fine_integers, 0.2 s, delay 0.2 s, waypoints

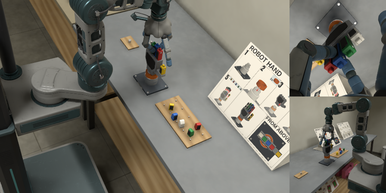R 498 -28 1065, 9 3 -100, 99 6 9, 17, tips 0 -16 156, 97 0 156, 0 19 157, -98 0 156. Base. Camera -135 -1031 2044, 35 58 -73, 90 -43 9
49829,-2797,106520,21218,22538,1213,1685,0,-1638,15594,9726,0,15555,0,1948,15739,-9757,0,15602,0,0,0

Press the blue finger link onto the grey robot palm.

49927,-4805,109560,21248,22586,958,2626,0,-2159,15639,10326,0,15255,0,2410,15731,-10357,0,15302,-2,1,4
